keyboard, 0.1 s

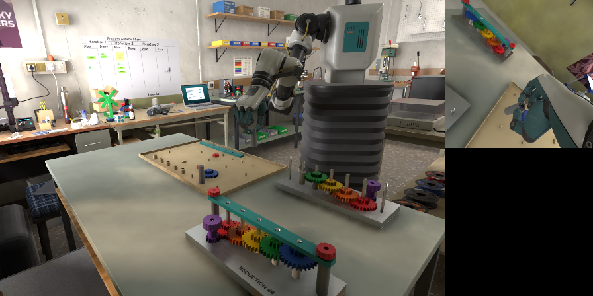R 82 192 741, 0 100 0, -67 0 -74, 5, tips 18 32 107, 18 59 109, 6 45 64, -10 43 57, -22 41 52. Base. Camera 1160, -1 30 95, 100 3 0

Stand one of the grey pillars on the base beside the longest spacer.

> d15 r1 s6 q1 x5
